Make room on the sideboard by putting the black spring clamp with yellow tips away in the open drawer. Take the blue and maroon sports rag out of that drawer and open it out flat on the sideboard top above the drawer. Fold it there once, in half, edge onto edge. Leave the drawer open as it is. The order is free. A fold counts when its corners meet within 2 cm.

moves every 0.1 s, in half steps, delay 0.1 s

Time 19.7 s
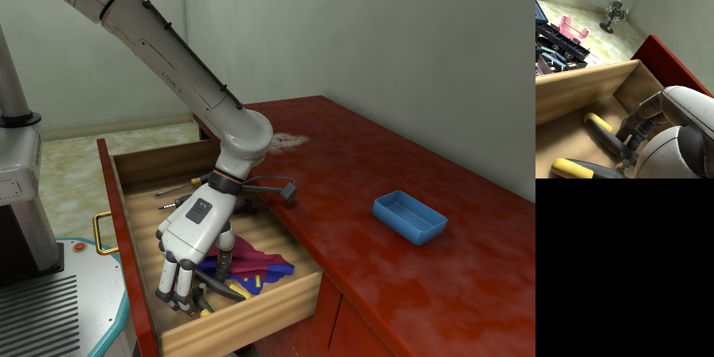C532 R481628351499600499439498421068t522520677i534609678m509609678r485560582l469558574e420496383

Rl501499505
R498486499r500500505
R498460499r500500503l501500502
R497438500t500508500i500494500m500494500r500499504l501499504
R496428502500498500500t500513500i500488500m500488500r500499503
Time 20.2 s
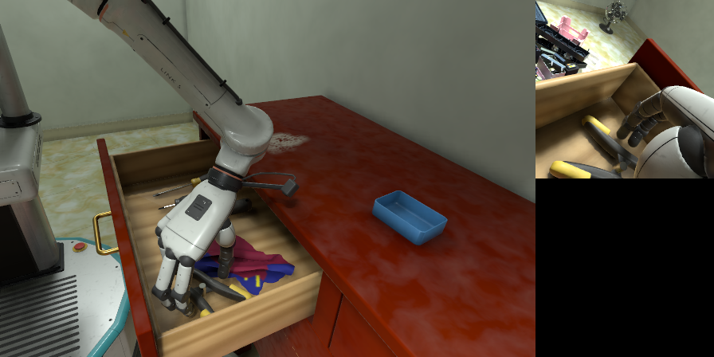C532 R481623351499600499439499421077t522514677i534612678m509613678r486558591l470556582e418492383

R496432509500490500500t500513500i500494500
R496452519502478501500t500511500i500494500
R494472528502470501500t500502499i500497499m500498499
R492486531502466501500t500509498i499492498m500494498r500501497l500501498
R491490533503464500500t500502500i500499500m500501500r500500501l500501500
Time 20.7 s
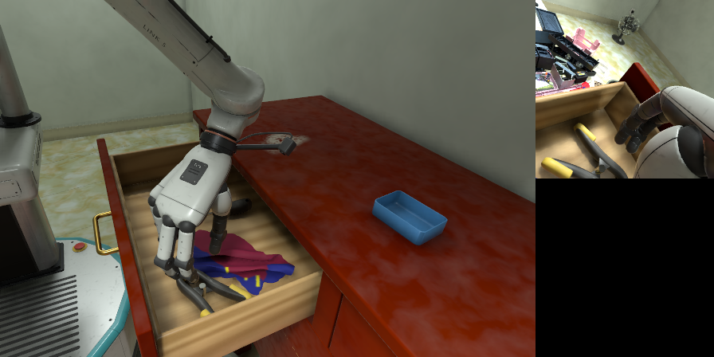C532 R480610356499600500454500411050t522530676i534601678m509600678r486557594l470555584e410481387

R491492533503466500500t500506500i500498500m500498500r500500499l500500499
R491492533503466500500t499498501i500503501m500503501r500500502l501500502
R491492533503464500500
R490492530503464500500r500500501
R490492530503466500500t500499500
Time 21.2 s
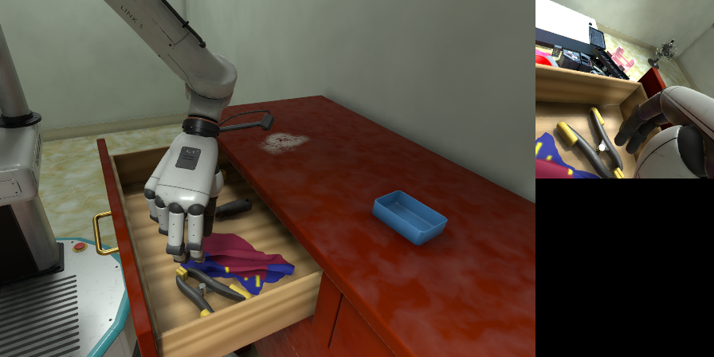C532 R479609364498600502484502401046t521533676i533600678m509600678r486557594l470556585e403474390

R492490531503466500500
R492490531503466500500
R492490531503466500500
R490492530503466500500
R492492531503464500500
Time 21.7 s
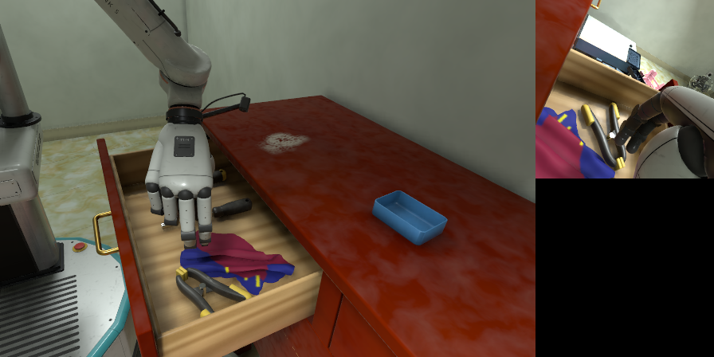C532 R477606373497600504520504402048t521532676i533601678m509601678r486557594l470556585e394466393

R493492530503466500500
R493492530503466500500
R492492529503466500500
R490492530503464500500
R492492531503466500500
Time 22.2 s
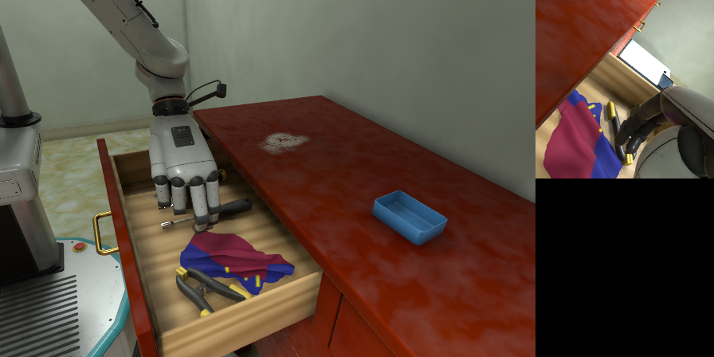C532 R475605381496600504548506413048t521532676i533601678m509601678r486557594l470556585e388462393

R493492527503472500500
R495494521503478500500
R496498512503486500500
R498498503503494500500
hold
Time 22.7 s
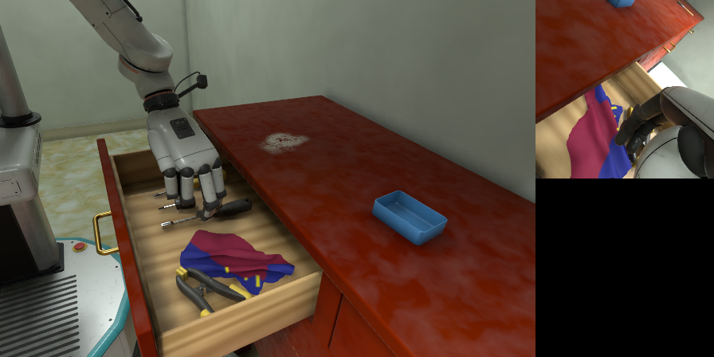C532 R474604388495600505568507427048t521532676i533601678m509601678r486557594l470556585e383459393

R498498499
hold
hold
R506522505497502498500
R512546511494504495500
R515568516491506491500
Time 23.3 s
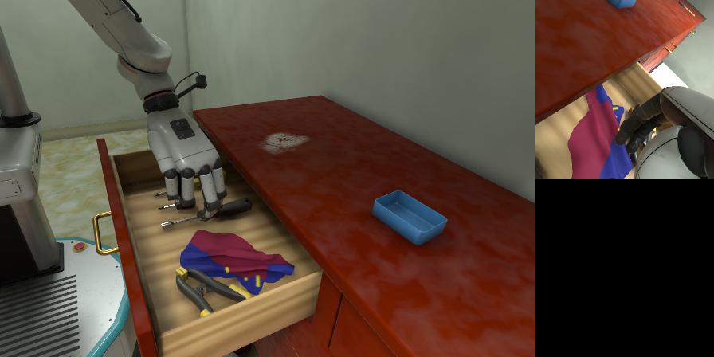C532 R474607388496600504568506427048t521532676i533601678m509601678r486557594l470556585e387462394

R517578517490508490500
R512578511493506492500
R506566505496502495500
R500548500
R498532499t500502500i500497500m500497500
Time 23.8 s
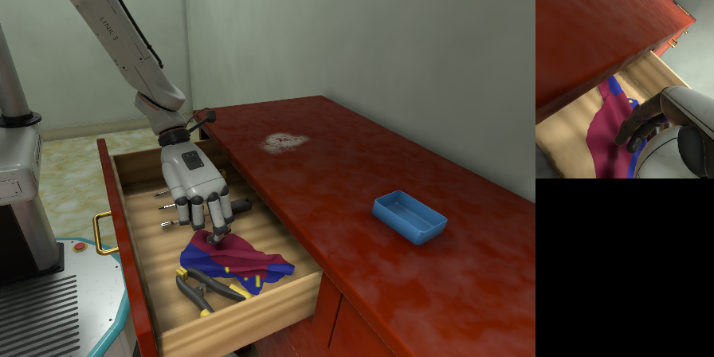C532 R478626391501600498565498424048t521532676i533601678m509601678r486557594l470556585e401474401

R498516499i500499500m500499500r500500499l500500499
Rt501508499i500496499m500497499r500500497l500500497
Rt502515497i499494498m500494498r500500496l500500496
R497506498497500498500r500500496l501501496
Rt502513498i500495500m500495499r500500496l501501496
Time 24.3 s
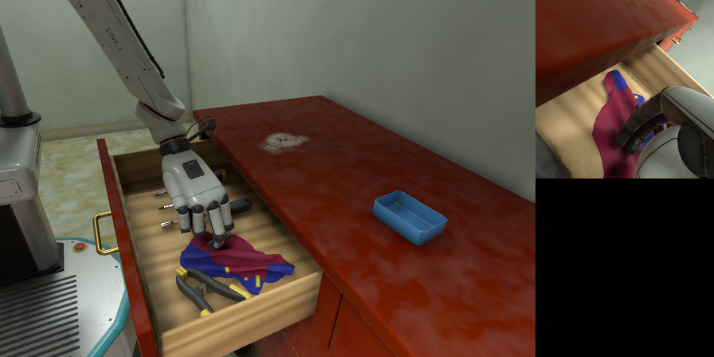C532 R478629391501600499565498424033t521541675i533595677m509595676r486557591l470556582e402475401

R498504499497500498500t501505500i500497500r500500496l501501496
Rt500505500i500496500m500496500r500501496
R498502499498500499500t500506499i500495499m500495499r500501496l500501497
R498504499497500498500i500495499m500495499r500501496l500501497
Rt500506499i500495500m500496500r500501496l500501497
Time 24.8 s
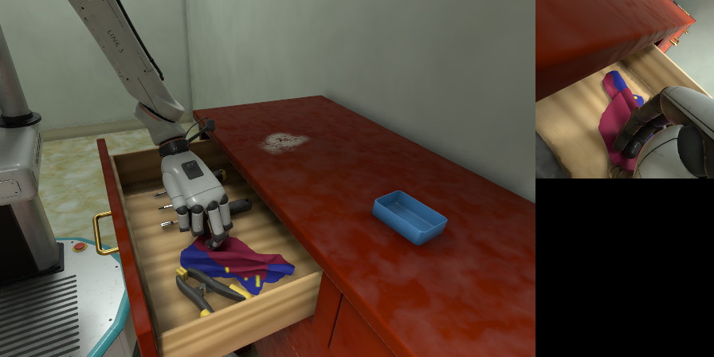C532 R478629391503600497565496424014t522553673i533588676m509588675r486558584l470558576e403475402

R496502499497500498500m500497500r500501497l500501497
R497502498497500498500t500504500i500497500m500497500r499501497
R497502500497500498500t500504499i500496499m500496499r499502498
R497502500497500498500
Rt500503500i500496500m500497500r500502499
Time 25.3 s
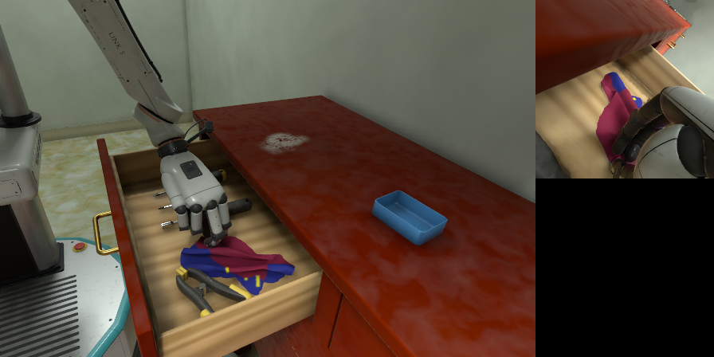C532 R478629391505600494565493424002t523559672i533582676m509583675r486559580l469559573e403476403

Rr500502499
Rt500502500m500498500
R496500499t500503499i499496499m500497499
R498486499503500502500t500503499m500497500
R500472497505500504500
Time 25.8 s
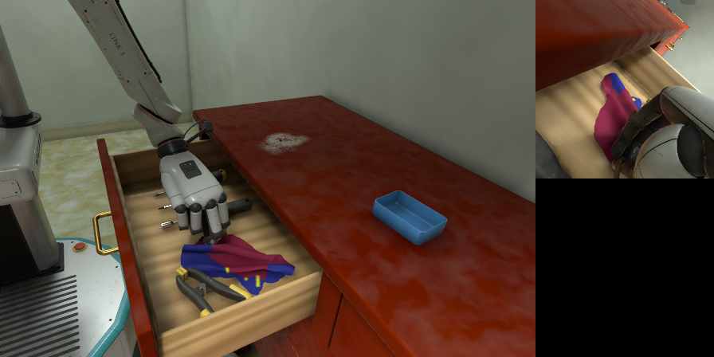C532 R478629391505600494565492424000t523562672i532579676m509579674r486561579l469559572e402475403

R500464497505500506500t500503500i500498500m500498500
R500464497505500506500
R501464498506500505500i500497500m500498500
R500468497506500505500t499492504i501501502m500501503r500496515l501496512
R498480499t499493504i501500502m500500503
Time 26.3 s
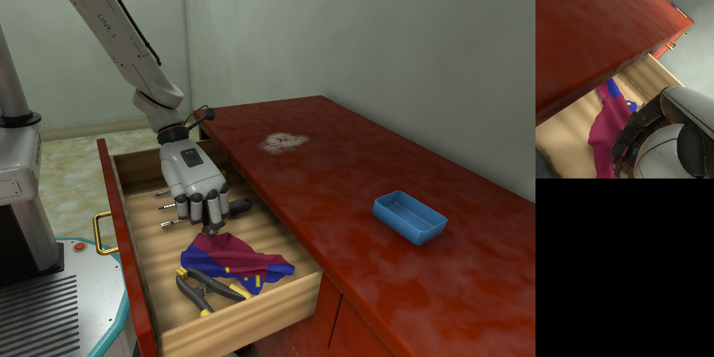C532 R478620391501600499565499424000t522563673i533578677m509577675r486561580l469559573e396469399

Rt499495503i501498501m500499502r500498511
Rt500502501i500495500m500496500
Rt501500500i500499500m500499500
R501500498t501503499i499499499m500499499
R506510495498504499500t500495500i500507500m500507500
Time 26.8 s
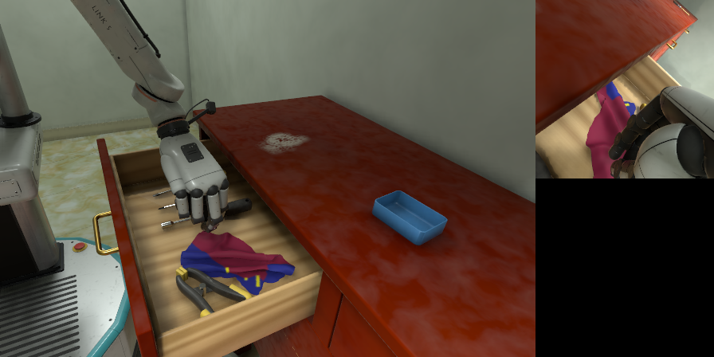C532 R478618391500600500565500424000t522557676i534576678m509576678r486557594l470555584e396469398

R510520493495508496500t500482501i501519501m500519501
R506516495t499473501i501526501m500523501
R501504498t500477500i500520500m500520500
Rm500511500
Rt500503500i500495500m500497500
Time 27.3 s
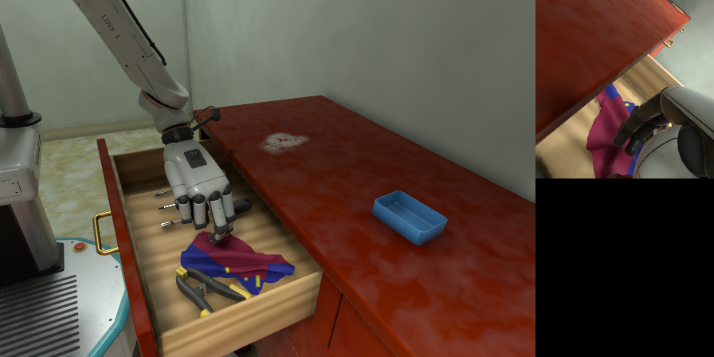C532 R480621389501600498562498422049t521531677i534602678m509601678r486557594l470555584e399471400

Rt500502500i500498500m500499500
R498502499
R498518499
R500534500
R500536500
